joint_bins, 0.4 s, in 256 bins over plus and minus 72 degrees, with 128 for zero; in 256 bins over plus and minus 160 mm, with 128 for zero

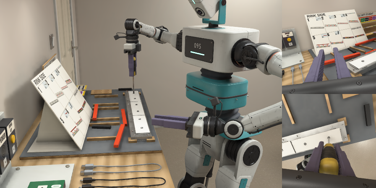R joints 95 101 -75 131 -77 105 77, 267 -412 150, 0 0 -100, -71 -71 0, 29. L joints -2 82 -34 119 -135 -27 17, 465 213 130, 69 -72 0, -72 -69 0, 24. Torso joints 399. Base. Camera 972 1128 531, -42 -86 -28, -90 44 -1

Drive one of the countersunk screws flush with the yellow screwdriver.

126 130 130 129 129 128 209 37 128 128 128 128 128 128 128 48 127 128 128 128
